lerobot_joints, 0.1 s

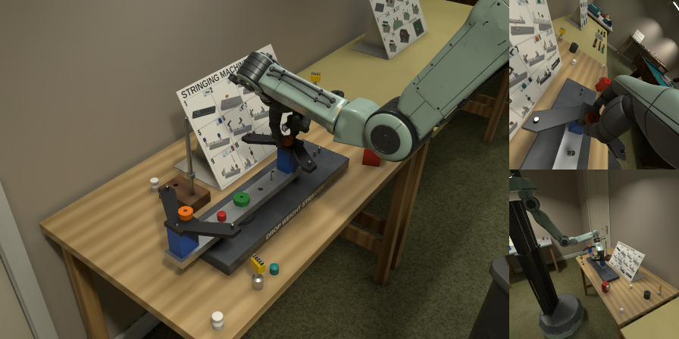R joints -30 21 76 -37 -101 94, 597 154 184, 0 0 -100, 35 -94 0, 13, tips 20 33 148, 22 76 150, 8 54 76, -14 52 67. Torso joints 819. Base. Camera -418 601 895, 76 -27 -59, -33 -94 1
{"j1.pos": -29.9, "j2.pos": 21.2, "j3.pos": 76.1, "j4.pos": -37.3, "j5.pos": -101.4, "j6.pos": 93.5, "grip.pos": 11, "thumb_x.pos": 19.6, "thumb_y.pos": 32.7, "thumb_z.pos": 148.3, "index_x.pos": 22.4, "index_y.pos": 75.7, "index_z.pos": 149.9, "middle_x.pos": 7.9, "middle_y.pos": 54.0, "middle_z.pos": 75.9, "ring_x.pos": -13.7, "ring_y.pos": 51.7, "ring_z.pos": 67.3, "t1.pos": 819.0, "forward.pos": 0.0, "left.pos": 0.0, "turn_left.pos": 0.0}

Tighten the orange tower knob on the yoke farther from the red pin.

{"j1.pos": -29.8, "j2.pos": 22.2, "j3.pos": 74.6, "j4.pos": -37.3, "j5.pos": -102.3, "j6.pos": 95.3, "grip.pos": 0, "thumb_x.pos": 30.2, "thumb_y.pos": 60.6, "thumb_z.pos": 139.3, "index_x.pos": 25.2, "index_y.pos": 51.5, "index_z.pos": 140.8, "middle_x.pos": 7.9, "middle_y.pos": 54.1, "middle_z.pos": 75.9, "ring_x.pos": -13.6, "ring_y.pos": 51.7, "ring_z.pos": 67.2, "t1.pos": 819.0, "forward.pos": 0.0, "left.pos": 0.0, "turn_left.pos": 0.0}
